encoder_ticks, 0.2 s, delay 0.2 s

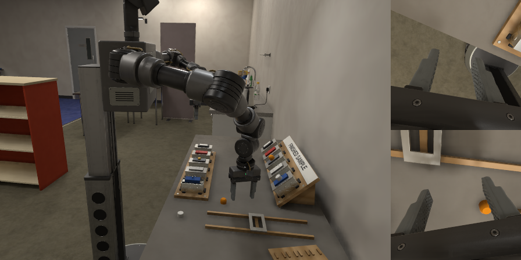R joints 83 35 -123 90 -54 -5 44, 509 -309 82, 0 0 -100, -98 -18 0, 68. L joints 102 74 -122 122 -71 -8 -43, 357 466 206, 0 0 -100, 2 -100 0, 45. Torso joints 926. Base. Camera 277 -1206 619, 4 96 -29, 100 -4 2
2997,2444,654,3066,1437,1991,2552,68,3206,2893,657,3440,1245,1955,1555,45,926,0,0,2048

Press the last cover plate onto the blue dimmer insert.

2968,2459,650,2896,1470,2074,2586,68,3206,2893,657,3440,1245,1954,1555,45,926,0,0,2048
